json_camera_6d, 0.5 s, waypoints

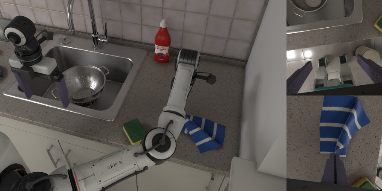R 142 65 1022, 0 69 72, -41 66 -63, 2. L -318 9 884, 1 69 73, 95 21 -21, 128. Camera 1760, -1 -69 -73
{"right": {"position": [0.142, 0.065, 1.022], "rotation": [0.911, 0.296, -0.289, -0.413, 0.658, -0.630], "gripper": 0.002}, "left": {"position": [-0.318, 0.009, 0.884], "rotation": [0.299, -0.695, 0.654, 0.954, 0.210, -0.213], "gripper": 0.128}}

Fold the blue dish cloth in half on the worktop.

{"right": {"position": [0.149, 0.081, 1.056], "rotation": [0.911, 0.294, -0.289, -0.412, 0.666, -0.622], "gripper": 0.028}, "left": {"position": [-0.318, 0.009, 0.884], "rotation": [0.299, -0.694, 0.655, 0.954, 0.209, -0.214], "gripper": 0.128}}
